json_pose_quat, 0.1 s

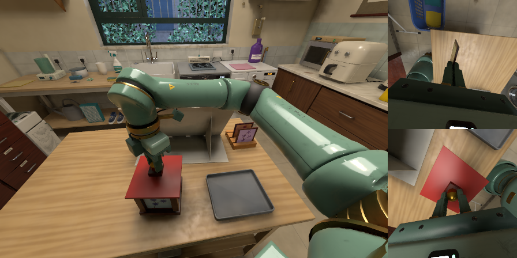R 441 -74 186, 0 1 -100, -96 -29 0, 25. L 596 383 268, 1 0 -100, 87 -50 1, 3. Base. Head -31 38. Camera 176 -44 501, 67 -40 -62, -51 -86 0
{"right": {"position": [0.441, -0.074, 0.186], "rotation": [0.002, -0.803, 0.596, 0.001], "gripper": 0.025}, "left": {"position": [0.596, 0.383, 0.268], "rotation": [0.002, 0.867, 0.499, 0.002], "gripper": 0.003}, "base": [0.000, 0.000, 0.000], "head": [-0.539, 0.665]}

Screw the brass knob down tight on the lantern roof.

{"right": {"position": [0.441, -0.075, 0.186], "rotation": [0.001, -0.811, 0.585, 0.000], "gripper": 0.000}, "left": {"position": [0.596, 0.382, 0.268], "gripper": 0.000}}
